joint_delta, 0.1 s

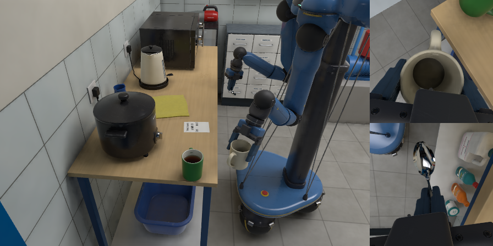R joints -1 -18 137 0 -110 -109, 331 -210 600, 15 0 -99, 93 34 14, 6. L joints 48 -6 138 1 -104 0, 330 487 681, 33 35 -88, 73 -68 1, 82. Torso joints 592. Camera 464 1298 1379, 8 -81 -57, -100 -10 0

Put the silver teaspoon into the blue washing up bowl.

R500503509500488500494 L498506508499486501490 T475
